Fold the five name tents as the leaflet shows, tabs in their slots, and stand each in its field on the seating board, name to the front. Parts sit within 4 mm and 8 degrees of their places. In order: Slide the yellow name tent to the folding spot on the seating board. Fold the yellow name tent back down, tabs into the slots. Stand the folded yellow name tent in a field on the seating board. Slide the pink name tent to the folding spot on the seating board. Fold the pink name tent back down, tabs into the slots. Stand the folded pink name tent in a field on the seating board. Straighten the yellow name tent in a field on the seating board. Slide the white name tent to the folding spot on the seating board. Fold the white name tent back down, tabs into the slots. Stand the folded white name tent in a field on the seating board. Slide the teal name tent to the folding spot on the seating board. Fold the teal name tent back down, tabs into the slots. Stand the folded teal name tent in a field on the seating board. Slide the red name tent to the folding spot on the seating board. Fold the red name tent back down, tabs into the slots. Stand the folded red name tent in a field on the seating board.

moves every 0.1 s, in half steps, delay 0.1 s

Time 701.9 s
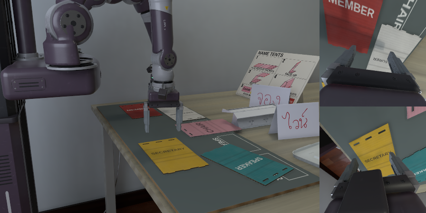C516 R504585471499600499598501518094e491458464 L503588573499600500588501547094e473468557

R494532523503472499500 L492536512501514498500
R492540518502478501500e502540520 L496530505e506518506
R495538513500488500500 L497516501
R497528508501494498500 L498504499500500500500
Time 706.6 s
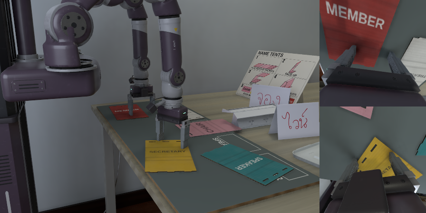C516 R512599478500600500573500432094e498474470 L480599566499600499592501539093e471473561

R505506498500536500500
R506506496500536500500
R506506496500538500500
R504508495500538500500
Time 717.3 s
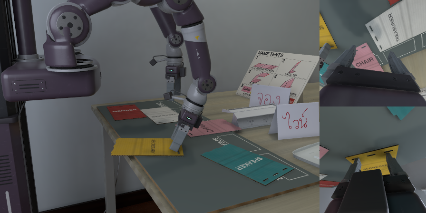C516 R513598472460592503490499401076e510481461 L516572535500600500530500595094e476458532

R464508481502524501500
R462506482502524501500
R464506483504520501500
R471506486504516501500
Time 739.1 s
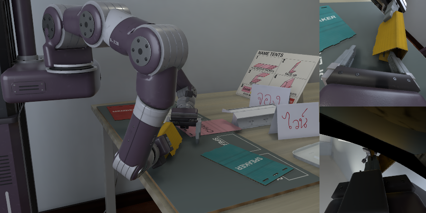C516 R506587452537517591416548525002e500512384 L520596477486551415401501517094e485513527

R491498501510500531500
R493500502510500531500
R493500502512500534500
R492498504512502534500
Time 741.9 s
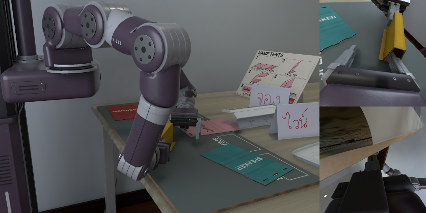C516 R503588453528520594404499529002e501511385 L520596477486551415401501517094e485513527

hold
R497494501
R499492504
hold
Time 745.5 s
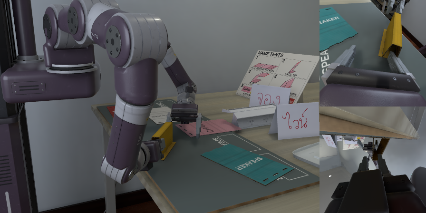C516 R499584444534518592408527528030e490508374 L521592482487552415401503517094e485509530

R488488504489500464500 L500440519
R488488504489500464500 L495432507
R488488504488500466500 L494430500
R487488506490500467500 L496432499
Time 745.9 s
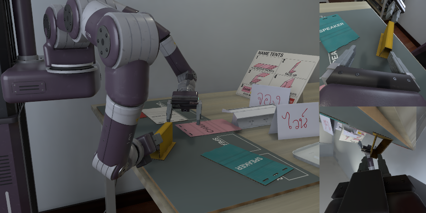C516 R497582444539516591419552525030e486508372 L521580486487552415401503517094e484498533

R487488508491500465500 L497442501
R487488508489500464500 L499450502
R485488507488500466500 L499462502
R484490505490500469500 L497472503
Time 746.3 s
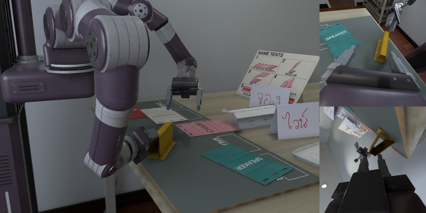C516 R494580446543513589435573520030e482509370 L521568486487552415401503517094e482487533

R489494502495500479500 L497484503
hold
hold
R499498502
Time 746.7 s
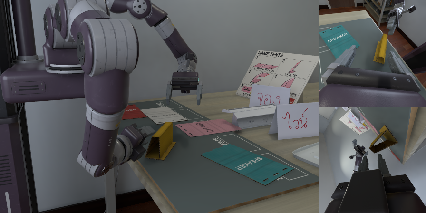C516 R492578446545510589448583517030e479510369 L521564487487552415401503517094e482484533

hold
L503496497500496500500
L520496486502486501500
L544494471504474501500
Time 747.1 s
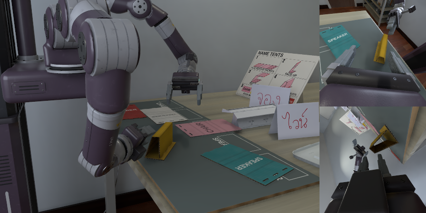C516 R493578446545510589447583517030e479510369 L522564486488552415401503516094e482484533

L567492460503458503500
L586488454504442508500
L597484453502428513500
L603480459499414521500
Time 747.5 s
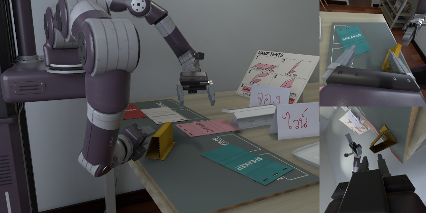C516 R493578446545510589447583517030e479510369 L538563477515554417402497481094e481481525

L596484472497404528500
L579490487494396536500
L551500501491388545500
L513510511488386553500
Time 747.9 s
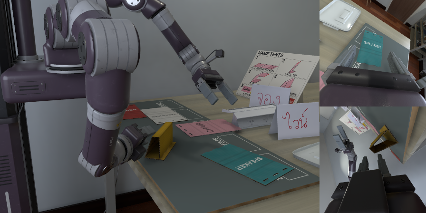C516 R493578446545510589447583517030e479510369 L557560472553561440441476423094e477476514

L471520515486386559500
L430530514487388563500
L392532505489396564500e473462442
L367530494490404564500
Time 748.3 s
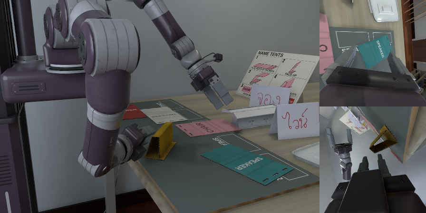C516 R492578446545510589447583517030e479510369 L552565474556579475518459411094e474469505

L346524481492416565500
L346514474496428560500
L360506471499442552500
L382498474500454544500
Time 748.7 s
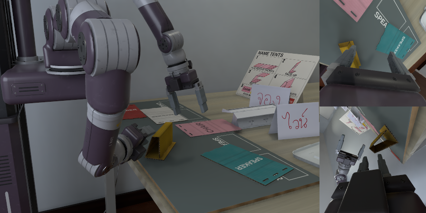C516 R492578446545510589447583517030e480510369 L519570470521598498584481450094e466462494

L410494479499468534500
L443494487498482523500
L474498495500492513500
hold
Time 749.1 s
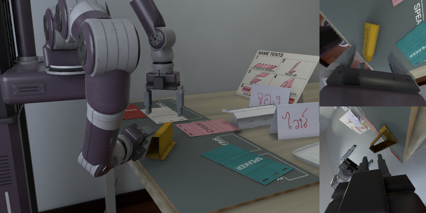C516 R492578446545510589447583517030e479510369 L504569466502600500595498468094e464460492

hold
hold
L497498501
R497498501499500497500 L497498501500500500490e506496496
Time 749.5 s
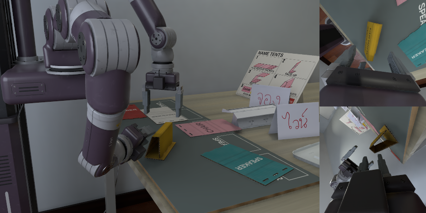C516 R492578446545510589447583517030e479510369 L503569466500600500595500469094e464460492

R492496504496500486500 L499504502
R485492506490500473500 L499514502500500500480
R483492507488502466500 L499524502
R483490507489502464500 L499530502499500497490
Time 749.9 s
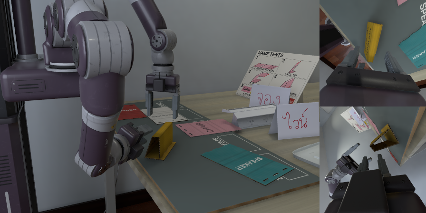C516 R490577447547508588462592512030e475512368 L503572466499600501595501469074e466462491

R483490507489500464500 L497540501
R483488507488500466500 L497548501500500500490
R480488508488500466500 L497546501
R480488508488500466500 L499538502498500499490
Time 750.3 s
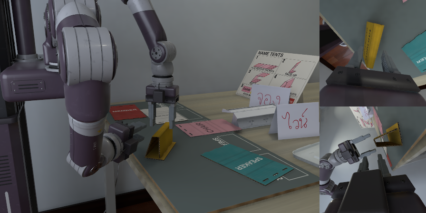C516 R487575448549503587487599504030e469514366 L503582466499600501595501469054e468469489

R482490509489498464500 L499526504
R484492509490498467500 L499518504
R489494507493500478500 L499510504
L499502502
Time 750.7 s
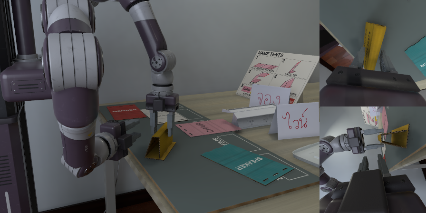C516 R484574449549498587508600498030e466516365 L503586466500600500595500469044e470472489

hold
hold
L499498502500500500497
hold
L499500502500500500497
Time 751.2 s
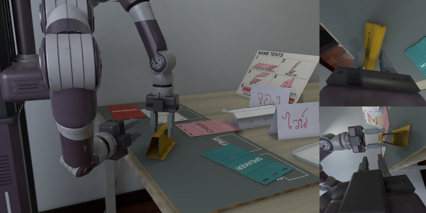C516 R483574449549498587510599497030e465516365 L503586466500600500595500469041e470472489

hold
L497498501500500500497
hold
L497498501500500500497
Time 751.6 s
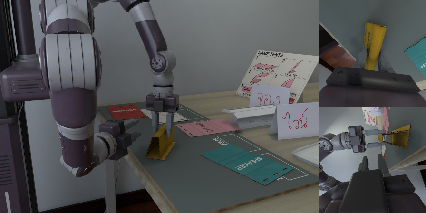C516 R483574449549498587509600497030e465516365 L503586466500600500595500469035e470472489

hold
L500500500500500500497
hold
L499500502
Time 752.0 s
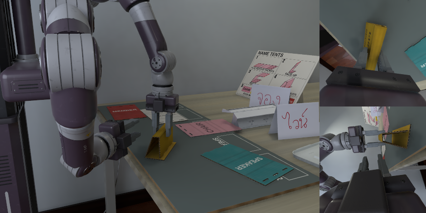C516 R483574449549498587509600497030e465516365 L503586466500600500595500469032e470472489

hold
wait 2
R492498506496500486500 L499486502
R487496508491500471500 L501472503
R482494509489500464500 L502462513501498498500
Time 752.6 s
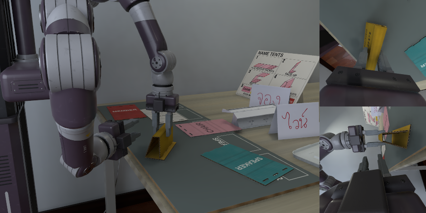C516 R483574450549497587513599496030e464516365 L503586466499600500595501469031e469471489

R480492508489500464500 L505460529500494500500
R481492506489500464500 L513472553500488500500
R483494507487500464500 L523486576500484500500
R483494507486500466500 L525496587500482500500
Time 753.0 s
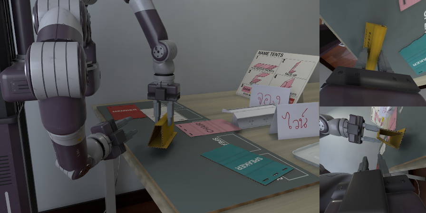C516 R479572451547492588538592488030e459519365 L505578472500600500596500473031e469465494

R482494509488500466500 L524498589500482500500
R480494508488500466500 L525496587502484501500
R483494507488500466500 L524496584502484501500
R484494505489500464500 L525500587500482500500
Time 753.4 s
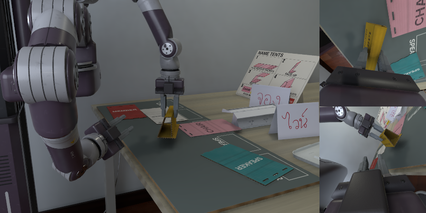C516 R475571452545488588563575479030e454521365 L511578493500600500599500487031e473463508

R483496507489500464500 L526504591501482498500
R485496507488500466500 L527504594503482499500
R485498506488500466500 L529500595502482501500
R486498504488500466500 L526498591502482501500
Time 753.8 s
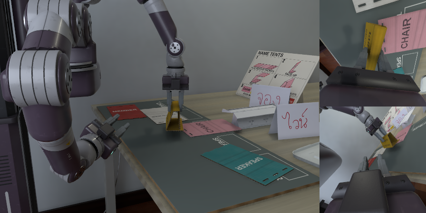C516 R472571453542484589579554473030e452523365 L517578512500600499600500500031e477465520

R485498506489500464500 L522498588503482499500
R485500506489500464500 L522498588501482498500
R487500506486500466500 L525500587501482498500
R488500504486500466500 L527500588503482499500
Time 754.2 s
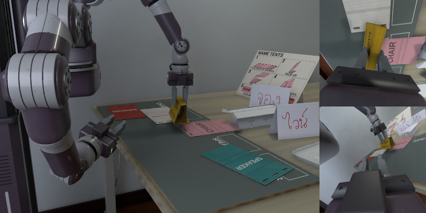C516 R470571454538481591589533469030e451524365 L521578528500600499599500512031e478466528

R488502504488500466500 L527498588502482501500
R490502505488500466500 L525498587500484500500
R490502505488500466500 L523498586501484498500
R492502504487500464500 L524500589503482499500
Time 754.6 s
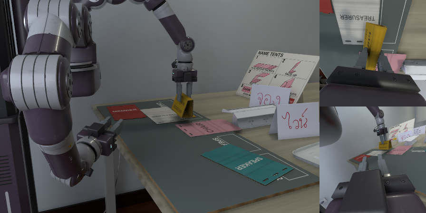C516 R468571455534481592594506467030e452524366 L527578547499600499597501525031e480470539

R492504504487500464500 L525504587503482499500
R492504504488500466500 L523516569501486498500
R492504506488500466500 L517528548501490498500
R492504504488500466500 L508532526
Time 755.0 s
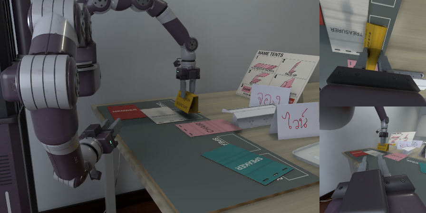C516 R466572456529481594592478468030e455524366 L533580564500600499593500536031e482478549

R491504501490500469500 L501526511
R494504500492500480500 L497516501
R496500501
hold
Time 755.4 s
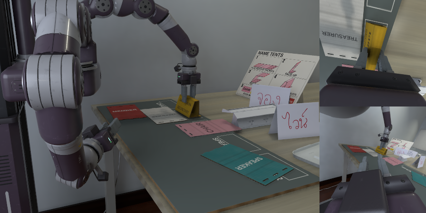C516 R465574456525483595585457470030e457524367 L534585568500600500592500538031e483483551

hold
L499500502
hold
L499502502
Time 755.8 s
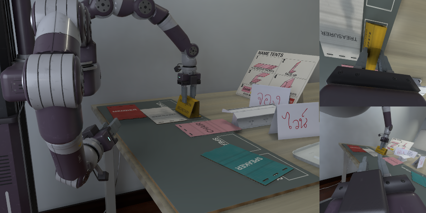C516 R465573456525483595585457470030e457524367 L534586568500600500592500538031e483484551

L497504501
L497504503
L499500504
hold
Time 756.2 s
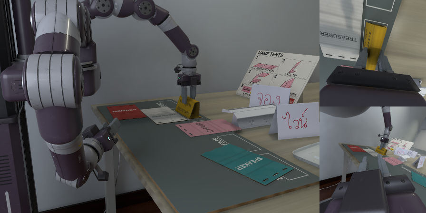C516 R465573456525483595585457470030e457524367 L534586568500600500592500538031e483484551

L499500502
hold
hold
L497500501500500500515
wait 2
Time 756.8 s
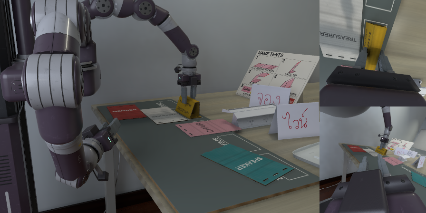C516 R465573456525483595585457470030e457524367 L534586568500600500592500538047e483485551

hold
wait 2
R505500504497502503503 L499486502
R513500506494502506505 L499470502
R521500507488504511500 L497454501
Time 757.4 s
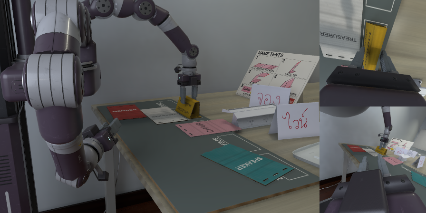C516 R466574456526485595586458470035e459523367 L534585568500600500592500538046e483483551

R528502510485506514503 L492444497500498500500
R540500512481510519500 L478434490500494500500
R548500514476512521503 L460432482499488502540
R547500516475512523500 L440448473499480502540
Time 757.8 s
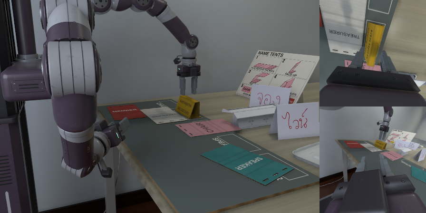C516 R473574458530497595588463471038e466518368 L533574567501600500592499540046e480474550

R547502518475510523500 L424472468499476502531
R547502516474512525500e589446543 L414484462499474502500e480466491
R548500514473512524505 L410488460499474502500e457444479
R547502512473512522500 L419488464500476500500
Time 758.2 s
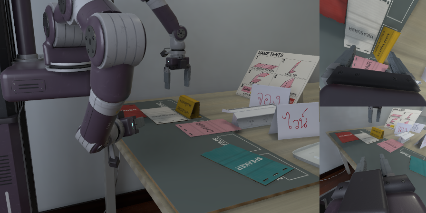C516 R483574462535520591592474470041e484506376 L518567561500600500584500555094e472460546

R544502513475512523503 L436488471498480499500
R544502513475512523500 L452492479497486501500
R544500513473512522500 L467494484499490502500
R546500514473512522500 L480496491
